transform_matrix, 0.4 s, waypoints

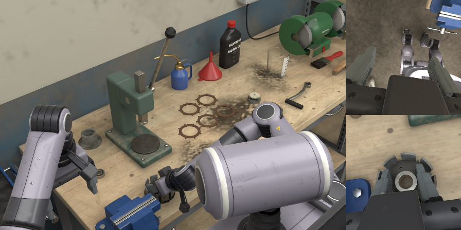R 549 -104 36, 72 0 -69, 0 -100 0, 45. L 376 251 375, 0 0 -100, 0 -100 0, 94. Camera -240 466 1049, 62 -51 -60, -65 -76 -3
right matrix: 0.694 -0.003 0.720 0.549 -0.002 -1.000 -0.002 -0.104 0.720 0.000 -0.694 0.036; gripper: 0.045
left matrix: 1.000 0.000 0.000 0.376 0.000 -1.000 -0.003 0.251 0.000 0.003 -1.000 0.375; gripper: 0.094

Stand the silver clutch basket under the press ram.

right matrix: 0.693 -0.002 0.721 0.549 -0.001 -1.000 -0.002 -0.104 0.721 0.000 -0.693 0.036; gripper: 0.018
left matrix: 1.000 0.000 -0.001 0.376 0.000 -1.000 -0.003 0.251 -0.001 0.003 -1.000 0.375
